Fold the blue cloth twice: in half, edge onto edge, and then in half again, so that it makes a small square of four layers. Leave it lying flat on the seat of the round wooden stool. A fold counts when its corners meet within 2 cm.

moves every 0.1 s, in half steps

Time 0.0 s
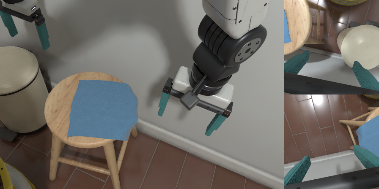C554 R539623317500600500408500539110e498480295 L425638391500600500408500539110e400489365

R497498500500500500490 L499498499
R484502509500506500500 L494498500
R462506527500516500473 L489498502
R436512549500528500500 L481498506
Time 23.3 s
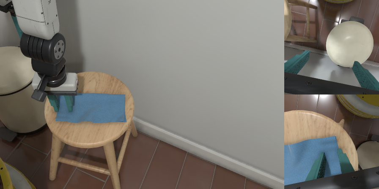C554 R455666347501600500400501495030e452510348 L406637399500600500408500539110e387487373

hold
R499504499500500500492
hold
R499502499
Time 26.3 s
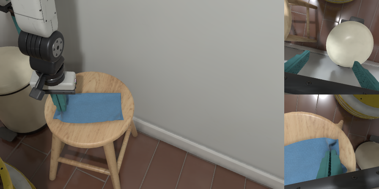C554 R454665347500600499400500495004e452508348 L406637399500600500408500539110e387487373

hold
hold
hold
R501494499
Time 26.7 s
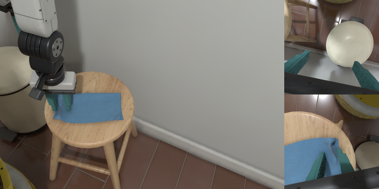C554 R454664347500600499400500495030e452508348 L406637399500600500408500539110e387487373

R500476500
R499454499
R494438497
R493438498
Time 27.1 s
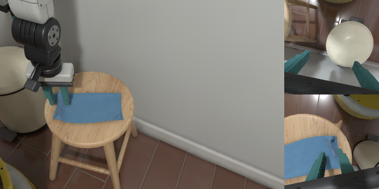C554 R454656347500600500400500495030e452500348 L406637399500600500408500539110e387487373

R494462500
R496486498
hold
hold
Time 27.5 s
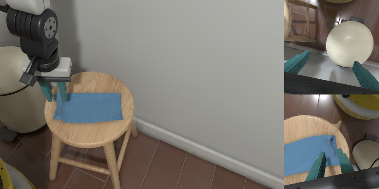C554 R453651347500600500400500495030e451495348 L406637399500600500408500539110e387487373

R506534497
R510566496
R507566496
R501548499
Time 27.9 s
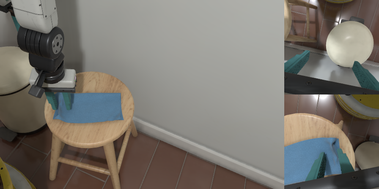C554 R454663346500600499400500495030e453505348 L406637399500600500408500539110e387487373

R499532499
R499520499
R500508500
hold
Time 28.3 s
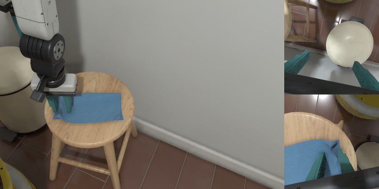C554 R454666346500600499400500495030e453510348 L406637399500600500408500539110e387487373

hold
hold
R500504500500500500492
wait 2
R500502500501500499500
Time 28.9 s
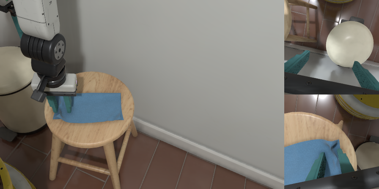C554 R454666346499600499400499494030e453510347 L406637399500600500408500539110e387487373

hold
hold
hold
R499502499500500500492
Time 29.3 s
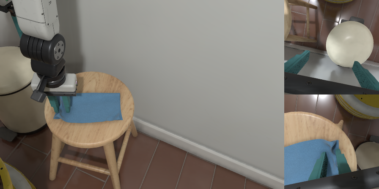C554 R454666346500600500400499494022e453510348 L406637399500600500408500539110e387487373

hold
R499502499500500500494
hold
R500502497499500499497
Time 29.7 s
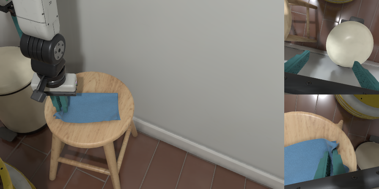C554 R454666346499600500400499494009e453510347 L406637399500600500408500539110e387487373

hold
R499502499500500500497
hold
hold
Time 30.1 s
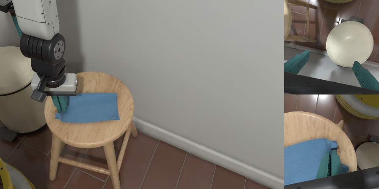C554 R454666346500600499400500494003e453510348 L406637399500600500408500539110e387487373

hold
hold
R501486499501502499500
R504468499
R516452499
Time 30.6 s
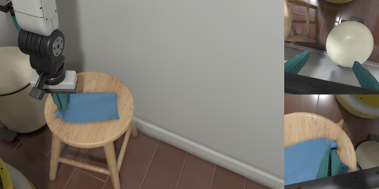C554 R455663347500600500400500495003e453507348 L406637399500600500408500539110e387487373

R524450499
R517468498
R504488499
hold
